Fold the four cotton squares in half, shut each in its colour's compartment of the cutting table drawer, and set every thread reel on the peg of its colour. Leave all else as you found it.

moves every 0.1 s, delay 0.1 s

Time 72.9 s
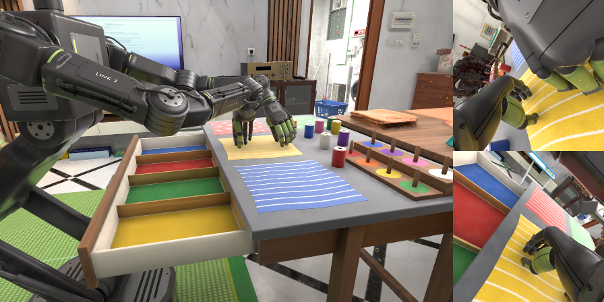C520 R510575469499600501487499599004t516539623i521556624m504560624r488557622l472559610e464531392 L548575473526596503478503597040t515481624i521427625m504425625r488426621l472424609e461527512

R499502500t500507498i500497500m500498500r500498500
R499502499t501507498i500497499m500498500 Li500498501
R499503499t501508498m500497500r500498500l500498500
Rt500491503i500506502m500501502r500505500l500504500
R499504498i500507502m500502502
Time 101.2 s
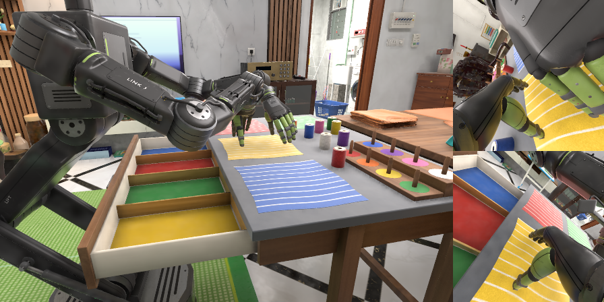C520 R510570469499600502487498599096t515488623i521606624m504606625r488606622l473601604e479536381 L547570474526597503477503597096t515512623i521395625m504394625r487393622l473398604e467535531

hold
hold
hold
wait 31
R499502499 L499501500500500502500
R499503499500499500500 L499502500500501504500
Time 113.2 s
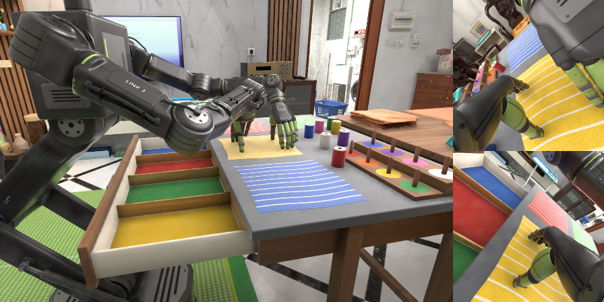C520 R509575469499600502482498598096t515491623i521603625m504605625r488603622l473599605e478538382 L546575474501600498482502598096t515510623i521400626m504395625r488396622l473398604e474530521

Rm500495500 Lm500505501
R499505499501500500500 L499504500500500501500i501496499
Lm500506501
R499504499 L499505500i500501500
Rm501498501 Lm500506501
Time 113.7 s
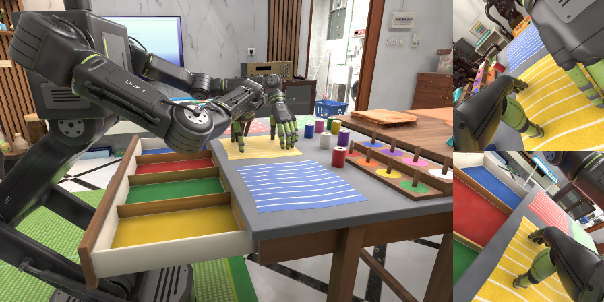C520 R509575469500600502482498598096t515491623i521603625m504602625r488603622l473599605e478539382 L546575473501600498482503598096t515510623i521396625m504395625r488396622l473398604e474530520

hold
Lm500506501
Rm501499501 Li500496499m500506501
L499504501m500506501
Rm500499500 Li500495499
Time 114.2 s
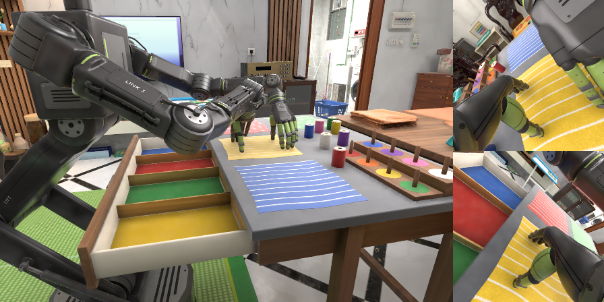C520 R509575469500600503483497598096t515491623i521603625m504602626r488603622l473599605e478539382 L546575473501600497482503598096t515509623i521398625m504396625r488396622l473398604e474530520

L499505501i500498500m500506501
Lm500506501
Rm501500500
Rm501500500
Lm500507501
Li500501501
hold
Rm500501500
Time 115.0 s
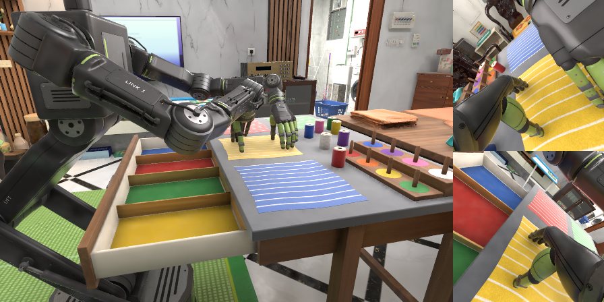C520 R509575469500600502483498598096t515491623i521603625m504602625r488603622l473599605e478539382 L546575473501600497482503598096t515509623i521397625m504396625r488396622l473398604e474530520

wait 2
L499504501
Lm500507500
L499505501
hold
Rm500501500
Lm500504501
Rm500502500
hold
Lm500503501
hold
Rm501502500
Lm500503501
Lm500502501
R499504500
hold
Rm500502500
Lm499501500
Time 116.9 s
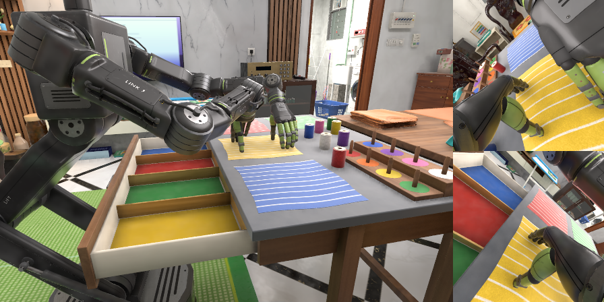C520 R509575469500600502483498598096t515491623i521603625m504603625r488603622l473600605e478539382 L546575473501600497482503598096t515509623i521398625m504398626r488396622l473398604e474530520

L498504500
hold
Rl499502499 L499505500
Lt501497501
Lt502497501m500500501
L499504500
hold
Rt499505502i500497500m500497500r500497500l500499501 Lt501496502i500503500m500503500r500503500l500502501
hold
Rt500507501i500495500m500495500r500496500l500497502 Lt500494501i500505500m500504500r500504500
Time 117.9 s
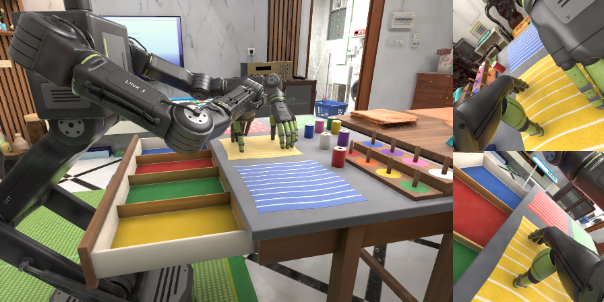C520 R509575469500600502482498598095t515491624i521600625m504601625r488601622l472600605e478538382 L546575473501600498482503598093t515508624i521400625m504399626r488399622l473399604e474530520

Rt500505501i500498500m499500500r500495500l500497502 L499505501t500495500m500505500r500504500
Rt500511502i500496501m500498500r500494500l500496502 Lt500492502i500503501m500502500r500506500l500504502
Rt500521503i499492502m500495501r500495500l500497502 Lt501482502i500507501m500506500r500506500l500505503
Rt500527503i499488502m500493501 Lt501474502i500512501m500509500l500505503
R499504500m500493500 Lt501475502
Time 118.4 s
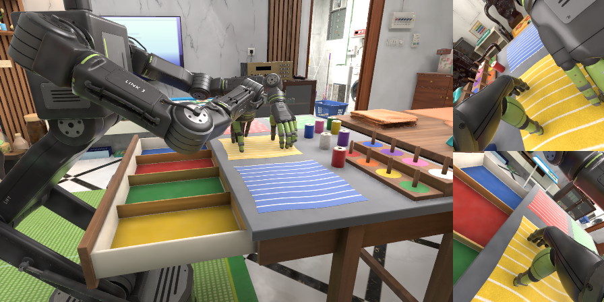C520 R509575469500600502482498598082t515498625i521592627m504598626r488594622l472595607e478538382 L546575474501600498482502598082t515503625i521408626m504403625r488406622l473404607e474530520

Rt501522501i500494500 L499505499t501477501i500508500r500502500l500502501
Rt501520500i500496500r500499500l500499500 L499505497t501479500i500506500m500504500r500503500l500503501
R499504501t501520500m500498500r500498500l500499501 L499505497t501480499i500505500r500504500
Rt501519499i500497499m500498500r500497500l500498501 L499504497t501481499i500505500m500504500r500504500l500503501
Rt501518499i500497499m500497500r500497500l500498501 Lt502482498i500505499m500504500r500504500l500503501
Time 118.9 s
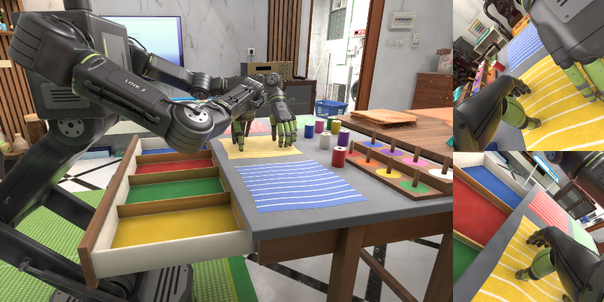C520 R509575468500600501482499598067t515506626i520584627m504592625r488592622l472594607e478538382 L546575474501600499482501598061t514490626i521418626m504410625r488410622l473409608e474530520

R498503502i500497499m500497500r500497500l500497501 Lt502483498i500506499m500506500r500506500l500505501
Rt501519498i500495499m500495500r500495500l500495501 Lt502481496i500509498m500509499r500509500l500509501
R499501500500500500500t500491499i501502499l500494501 L499501500500500500500t501485497i500508499m500510499r500511500l500511500
Rt500489499m500495500r500496500 Lt501486497i500508499m500510499r500511500l500511500
Rt500503499i500494500r500488500l500490500 Lt500492499i500508499m500509500r500510500l500509500
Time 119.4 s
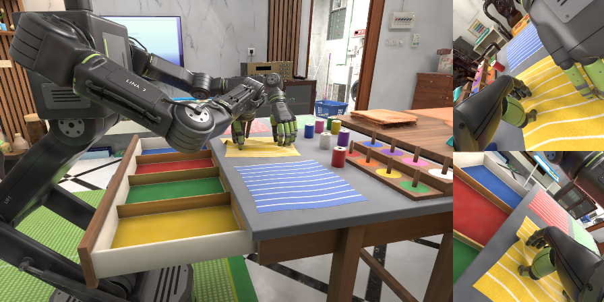C520 R509575468500600500483500598061t515509625i521582625m504586625r488587622l472586609e478538382 L547575474500600499482501598030t516471622i521429625m504422624r488423622l473422609e474530521

R499500499t501518498i500487499m500495500 Lt500493499i500507499m500507500r500508500l500507500
Rt502529496i499483498m500494499 Lt500494499i500506499m500506500r500506500l500506500
Rt500497500i500504500m500497500r499500500l501500500 Lt499513503i500494502m500500501r500503500l500502500
Rt499486501i500513501m500502500r500508500l501506500 L500500499t499525503i500481502m500487501r500489500l500488500
hold
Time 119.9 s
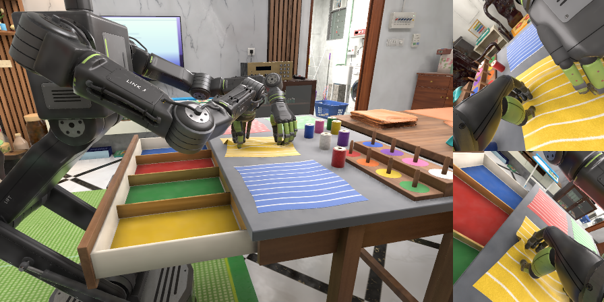C520 R509575468500600501482499598045t516519624i521577625m504581625r487578622l473580609e478538382 L547575474500600499482501598032t515475624i521429625m504427625r488430622l473427610e474530521

Lt500516500i500486500
Rl500503500 Lt500506500r500493500l500494499
Li500499500
hold
L499499499t500501500i500499500m500499500r500497500l500498500
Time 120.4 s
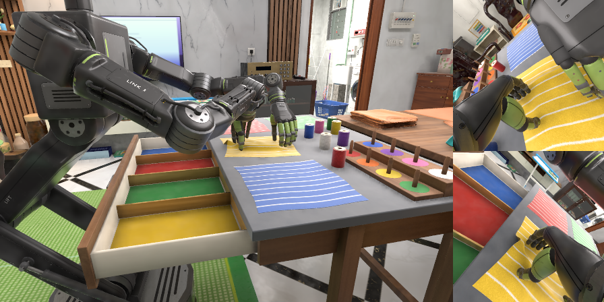C520 R509575468500600501482499598058t515510624i521583626m504584625r488584622l473586609e478538382 L547575474500600499482501598059t515490624i521416626m504416625r488416622l473414609e474530521

L499494499
L499490499t500508500i500492500m500492500r500492500l500493499
L499490498t500511500i500489500m500489500r500489500l500491497
L499491497t500507500i500494500m500493500r500493500l500497499
L500491496t500514499i500487499m500486500r500488499l500491496
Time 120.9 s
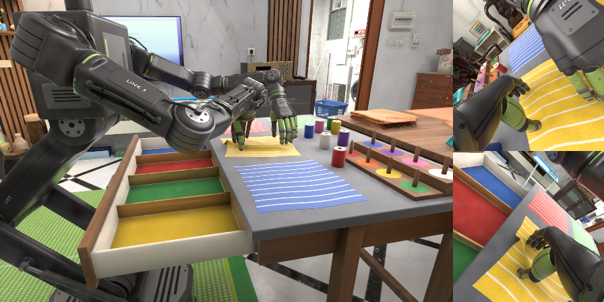C520 R509575468500600501482499598058t515510624i521583626m504584625r488584622l473586609e478538382 L547570473500600499482501598078t515499625i521406626m504407625r488406622l473407608e475529521

L500491497t500513499i500488499m500487500r500487499
hold
L499499499r500495500l499493496
hold
hold
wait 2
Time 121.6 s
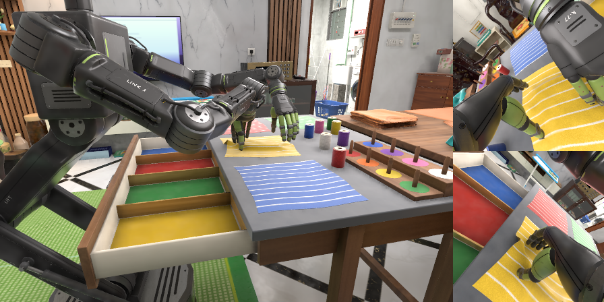C520 R509575468500600501482499598058t515510624i521583626m504584625r488584622l473586609e478538382 L547568473500600499482501598096t515512623i521396625m504394625r488393622l472398604e475528521

L499500498
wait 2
Rt500502500i500498500m500498500r500498500l500498500
R499501500t500505500m500499500
R499503500t500501500i500499500r500499500
R499504499t500501500i500499500m500499500r500499500
R499504499
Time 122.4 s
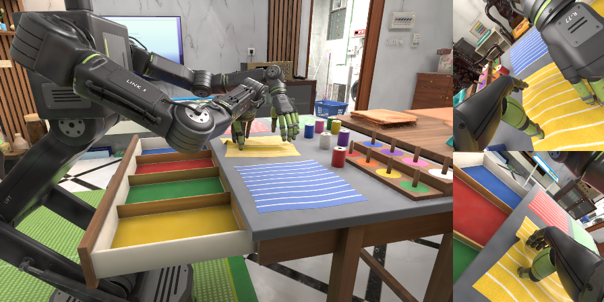C520 R509575468500600501482499598055t515512624i521581626m504582625r488582622l473584609e478538382 L547568472500600499482501598096t515512623i521396625m504394625r488393622l472398604e475527521

hold
R499505499t500502500i500498500m500498500r500498500l500498500
R499504499t500506500i500497500r500494500l500494500
R499504500t501514498i500493499m500496499
R499504501t502523496i500489498m500494499
R498504502t502524496i500489498m500494499r500497500l500498500
R498503504t501522496i500491499m500494499r500496500l500496500
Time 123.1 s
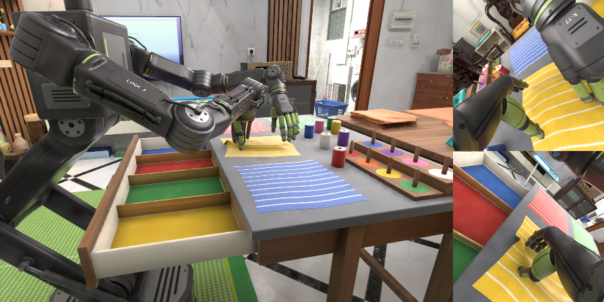C520 R510575468500600500483500598037t516523623i521572624m504577624r488576622l473578609e478538382 L547568472500600499482501598096t515512623i521396625m504394625r488393622l472398604e475527521

R498502503t501512497i500492499m500493499r500493500l500493500
R498502501t500507499i500494500m500494500r500493500l500493500
R498503501t500502501r500494500l500494500
R499503501t500501501i500496500m500496501r500495500l500495500
R499504501t499498501i500498500r500495500l500495500
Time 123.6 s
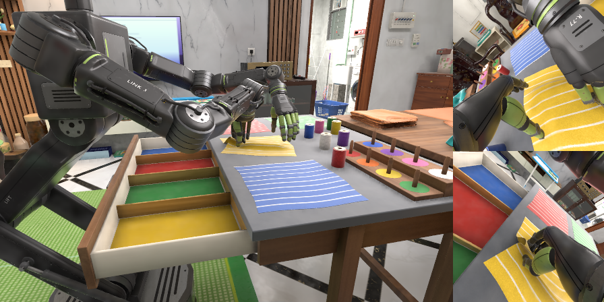C520 R509575471500600501482499598012t516539621i521563624m504568624r488568622l473570609e478538383 L547568473500600499482501598096t515512623i521396625m504394625r488393622l472398604e475527521

R499504501t499498501m500498501r500495500l500495500
R499504501t499498501i500500501
R499503501t500504499i500498500m500498500
R499504501t500506499i500497500m500498500r500498500l500498500
R499504501t501512496i500494498m500496499l500498500
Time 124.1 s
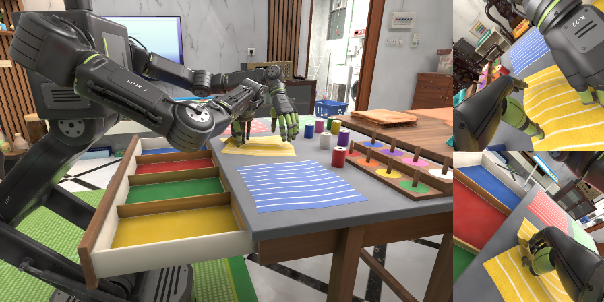C520 R509575472500600501483499598011t516536622i521560624m504564624r488562622l473564609e478538384 L547568472500600499482501598096t515512623i521396625m504394625r488393622l472398604e475527521

R498503502t501513495i500494498m500496499r500498500
R498503502t501512496i500493499m500496500r500498500l500498500
R498503502i500494499m500497500
R498503501r500498500l500498500
R498503501t501510497i500493498m500497500r500497500l500497500
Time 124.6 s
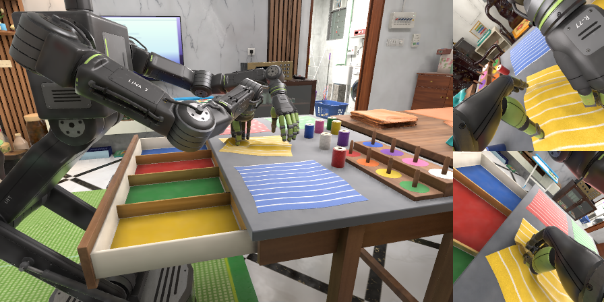C520 R509575473500600501483499598000t516543621i521558624m504559623r488559622l472561609e478538385 L547568472500600499482501598096t515512623i521396625m504394625r488393622l472398604e475527521

R498504501
R498503502i499492498l500498500
Rt501511496m500497499r500498500l500498500
R498504502
R498504502i500492497m500497499
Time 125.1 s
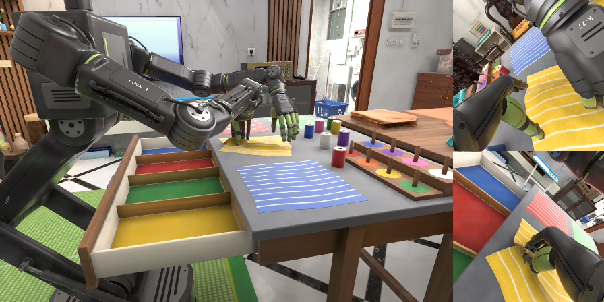C520 R509575474500600501483499598000t516543621i520557624m504557624r488556622l472558609e478538386 L547568472500600499482501598096t515512623i521396625m504394625r488393622l472398604e475527521

R498503501t502512495i500492497m500497499r500498499l500499500
hold
Ri500491497
Rm500497499
hold
Rt501513495r500498500l500499500
Rm500497499
hold
R498501500m500496499
R498499500t501514495i499491497r500498499
R499495499
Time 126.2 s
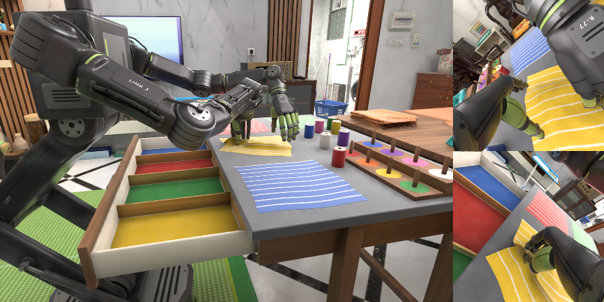C520 R509575474500600501482499598000t516543622i521557625m504556624r488555622l472555609e478538386 L547568472500600499482501598096t515512623i521396625m504394625r488393622l472398604e475528521

R499490497l500499500
R500489494t501514494i499489496m501496498r500498500
R501491492
R501492491i500488496m500495498
R500492490
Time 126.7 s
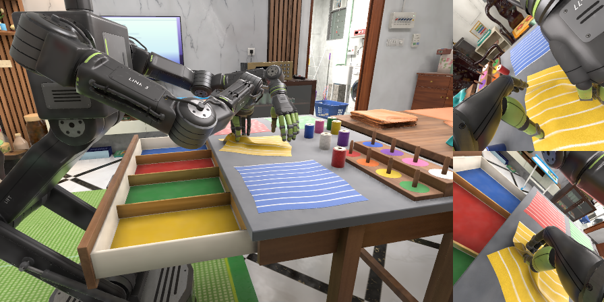C520 R509570472500600501483499598000t516543622i520558625m505556625r487553622l472554609e479536384 L547568473500600499482501598096t515512623i521396625m504394625r488393622l472398604e475527521

R499493490
R499494489t501515494l501499500
R499495491
R499496492
R499497495r500498499
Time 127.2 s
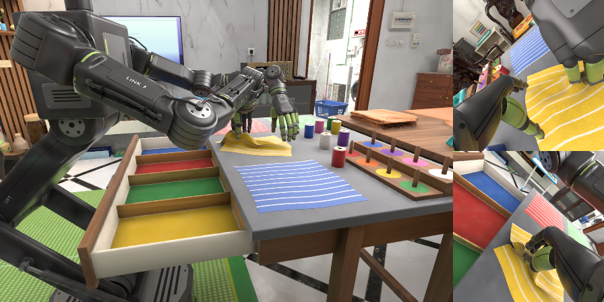C520 R509566467500600501483499598000t516543622i521557625m504556625r487553622l473554609e480535379 L547568472500600499482501598096t515512623i521396625m504394625r488393622l472398604e475527521

hold
hold
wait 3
R500501500
hold
hold
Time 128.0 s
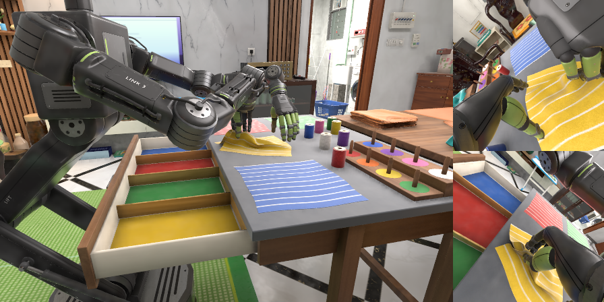C520 R509566466500600501482499598000t516543622i521557625m504556625r487552622l473553609e480535379 L547568472500600499482501598096t515512623i521396625m504394625r488393622l472398604e475527521

hold
L498503498t500497501i500501500m500502500r500502500l499500500
L497505497t500492502m500501500r500507500l500502501
L496507496t500485503i500504501m500503500
L495509495t500488501i500507500m500510500r500509500l500505502
L495510493t500491500i500506499m500512500r500511500l500505502
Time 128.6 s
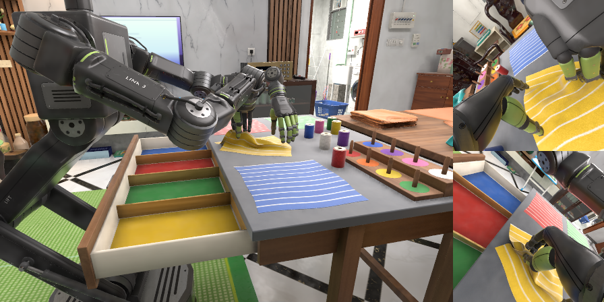C520 R509566466500600501482499598000t516543622i521557625m504556625r487552622l473553609e480535379 L546570471500600499482501598088t515502625i521403627m504396625r488400622l473402606e474529521

L496509493t500494499m500512500r500512500l499505502
L497507494t500498499i500506499m500511500r500505500l499505502
L497505496t500498500i500503500m500505500r500505500
L498503498t500498500i500504500m500505500
Lt500498500i500499500m500501500
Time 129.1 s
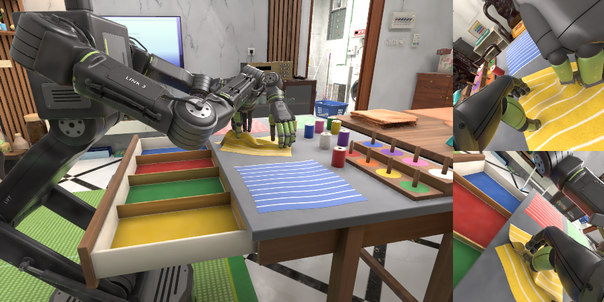C520 R509566466500600501482499598000t516543622i521557625m504556625r487552622l473553609e480535379 L544574468500600499482501598068t515495625i520411626m504412625r488412622l472412610e474531520

L499501499t500493500i500502500m500502500
Lt500499500i501502500
Lt500494500i500504500m500503500r500504500l500504500
L499501500t500499500i501500500m500501500
L499503500t500491500i500503500m500503500r500504500
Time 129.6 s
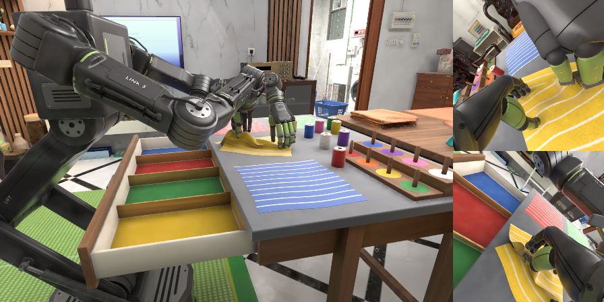C520 R509566466500600501482499598000t516543622i521557625m504556625r487552622l473553609e480535379 L544574468500600499482501598060t515489625i521414626m504415625r488416622l473414610e474532520

L499504500t501489499i500505500m500504500r500503500l500502499
L499503499t500493499i500504500
L499503499m500504499r500504500l500504500
L499504500t500499500i500503500m500504500r500505500l500505500
Lr500505500
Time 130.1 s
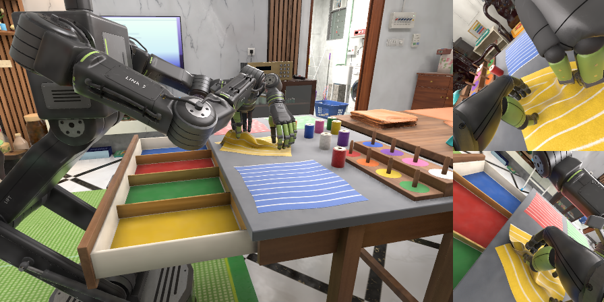C520 R509566466500600501482499598000t516543622i521557625m504556625r487552622l473553609e480535379 L544575468501600499482501598048t515481624i521417626m504419625r488421622l473419609e474532520

Lt500501500
Lr500502500l500502500
Lm500502500r500502500
hold
Lm500501500
L499504500t500502501i500501500m500499500r500498500l500498500
L499504499t500504501m500498500r500495500l500495500
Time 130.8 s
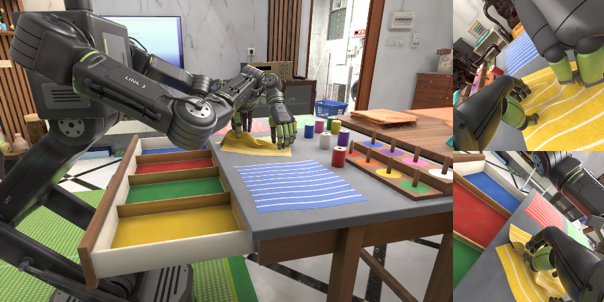C520 R509566466500600501482499598000t516543622i521557625m504556625r487552622l473553609e480535379 L544575468501600499482502598047t516482624i521419626m504422625r488426622l473423609e474532520

L499504498t499505501m500497500r500493500l500494500
L499504498t499503500i500502500m500499500r500496500l500497500
L499504498m500501500
L500504498t500499500m501500500r500504500l500504500
L500503498t500490499i500504499m500501500r500505500l500505500
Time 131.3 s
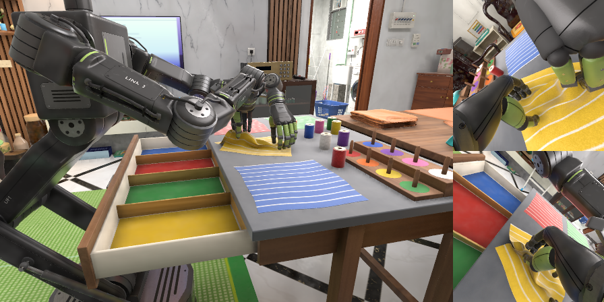C520 R509566466500600501482499598000t516543622i521557625m504556625r487552622l473553609e480535379 L545575467500600499482501598050t515486624i521421626m504421625r488421622l473419609e474532519

L499503497t501482497i500508499m500503499
L499503496t501475495i500511498m500505499
L499503495t501477495i500510499m500506499r500503500l500502500
L499503497t501486497i500510499m500506500r500505500l500504500
L499503498t500492499i500509499m500506500r500506500l500506500
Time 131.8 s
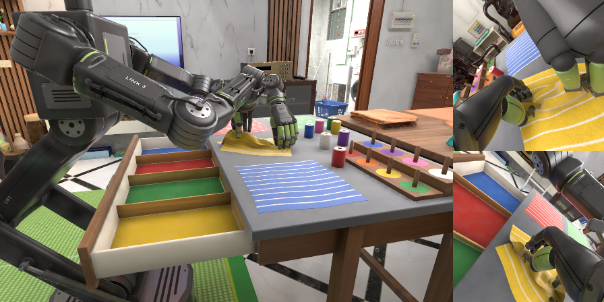C520 R509566466500600501482499598000t516543622i521557625m504556625r487552622l473553609e480535379 L545575465501600499482501598018t517461620i521430624m504427624r488427622l473425609e474532518

L499503499t500494499i500509498m500506499r500506500l500506500
L499503499t500495499i500509498m500505499r500505500l500506500
L499503498m500505500r500505500l500505500
L499503498t500496499
L499503498t500494498i500505499m500503500r500503500l500503500
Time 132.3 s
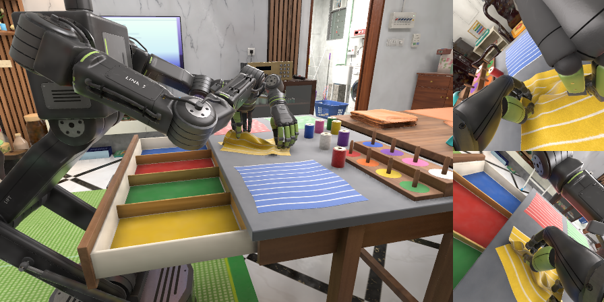C520 R509566466500600501482499598000t516543622i521557625m504556625r487552622l473553609e480535379 L545575464501600499482501598008t517459620i521438623m504434624r488435622l473433609e475532517

L500504497t500492497i500506499m500504499r500503500
L500504496l500502500
Lr500502500l500502500
L499503497t500492498i499505499m500502500r500502500l500502500
L499503496
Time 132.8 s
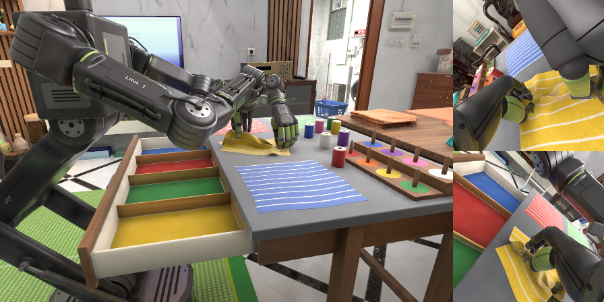C520 R509566466500600501482499598000t516543622i521557625m504556625r487552622l473553609e480535379 L545575464501600499481501598004t517458620i521440623m504438623r488438622l473436609e475532516

L500503495t500491497i500505499m500502500r500502500l500501500
L500503495t500491497i500506499m500502500r500502500l500502500
Lt500491497m500502500r500502500
L499503496t500490497m500502500l500502500
L499503495t500489496i500506498m500503500r500502500l500502500
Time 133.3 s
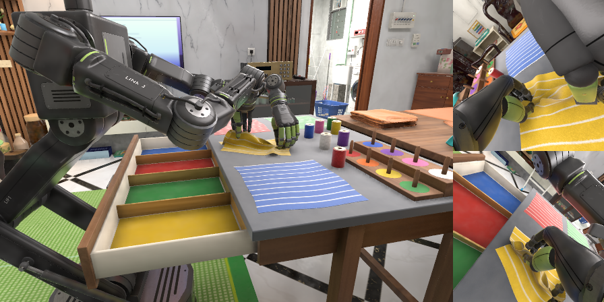C520 R509566466500600501482499598000t516543622i521557625m504556625r487552622l473553609e480535379 L545575462500600499482501598002t517457621i521442624m504439624r488440622l473439609e475531515

L500503495i500507498
Lt500489496r500502500l500502500
R499500499 L499502497t500488496m500503499
hold
Lt500488495i499508497r500502500l500501500
